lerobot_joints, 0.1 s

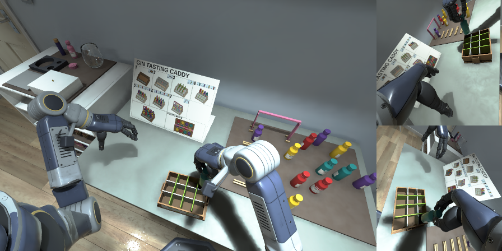R joints 4 11 -33 124 15 -97 -9, 355 -15 182, -2 -2 -100, 69 72 -3, 15, tips 15 28 124, 23 59 125, 6 59 126, -10 43 56, -22 42 51. L joints 43 29 -13 97 50 -115 -65, 428 300 183, 0 0 -100, -50 87 0, 96, tips 15 12 123, 21 -106 124, 4 -106 125, -13 -107 122, -28 -104 102. Torso joints 635. Base. Camera 109 10 710, 63 8 -78, 12 -99 0
{"right_j1.pos": 4.1, "right_j2.pos": 10.5, "right_j3.pos": -33.3, "right_j4.pos": 123.6, "right_j5.pos": 15.1, "right_j6.pos": -97.1, "right_j7.pos": -9.2, "right_grip.pos": 16, "right_thumb_x.pos": 14.5, "right_thumb_y.pos": 28.5, "right_thumb_z.pos": 124.2, "right_index_x.pos": 23.3, "right_index_y.pos": 58.7, "right_index_z.pos": 125.1, "right_middle_x.pos": 5.8, "right_middle_y.pos": 58.5, "right_middle_z.pos": 125.5, "right_ring_x.pos": -10.4, "right_ring_y.pos": 42.7, "right_ring_z.pos": 55.7, "right_little_x.pos": -21.7, "right_little_y.pos": 41.6, "right_little_z.pos": 51.2, "left_j1.pos": 43.1, "left_j2.pos": 29.1, "left_j3.pos": -13.4, "left_j4.pos": 96.7, "left_j5.pos": 49.6, "left_j6.pos": -115.5, "left_j7.pos": -65.2, "left_grip.pos": 100, "left_thumb_x.pos": 15.0, "left_thumb_y.pos": 12.0, "left_thumb_z.pos": 123.1, "left_index_x.pos": 21.1, "left_index_y.pos": -105.7, "left_index_z.pos": 124.2, "left_middle_x.pos": 4.0, "left_middle_y.pos": -106.2, "left_middle_z.pos": 125.3, "left_ring_x.pos": -12.5, "left_ring_y.pos": -106.9, "left_ring_z.pos": 121.5, "left_little_x.pos": -28.2, "left_little_y.pos": -104.4, "left_little_z.pos": 102.2, "t1.pos": 634.6, "forward.pos": 0.0, "left.pos": 0.0, "turn_left.pos": 0.0}

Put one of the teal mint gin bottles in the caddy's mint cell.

{"right_j1.pos": 4.4, "right_j2.pos": 8.9, "right_j3.pos": -33.4, "right_j4.pos": 123.0, "right_j5.pos": 14.3, "right_j6.pos": -95.2, "right_j7.pos": -10.2, "right_grip.pos": 1, "right_thumb_x.pos": 14.4, "right_thumb_y.pos": 40.4, "right_thumb_z.pos": 121.3, "right_index_x.pos": 22.5, "right_index_y.pos": 54.2, "right_index_z.pos": 123.6, "right_middle_x.pos": 5.4, "right_middle_y.pos": 51.1, "right_middle_z.pos": 122.0, "right_ring_x.pos": -10.7, "right_ring_y.pos": 43.0, "right_ring_z.pos": 55.2, "right_little_x.pos": -21.3, "right_little_y.pos": 41.6, "right_little_z.pos": 51.3, "left_j1.pos": 43.1, "left_j2.pos": 29.1, "left_j3.pos": -13.4, "left_j4.pos": 96.6, "left_j5.pos": 49.6, "left_j6.pos": -115.4, "left_j7.pos": -65.2, "left_grip.pos": 100, "left_thumb_x.pos": 15.0, "left_thumb_y.pos": 12.0, "left_thumb_z.pos": 123.1, "left_index_x.pos": 21.1, "left_index_y.pos": -105.7, "left_index_z.pos": 124.2, "left_middle_x.pos": 4.0, "left_middle_y.pos": -106.2, "left_middle_z.pos": 125.3, "left_ring_x.pos": -12.6, "left_ring_y.pos": -106.9, "left_ring_z.pos": 121.5, "left_little_x.pos": -28.2, "left_little_y.pos": -104.4, "left_little_z.pos": 102.2, "t1.pos": 634.7, "forward.pos": -0.1, "left.pos": 0.1, "turn_left.pos": 0.0}
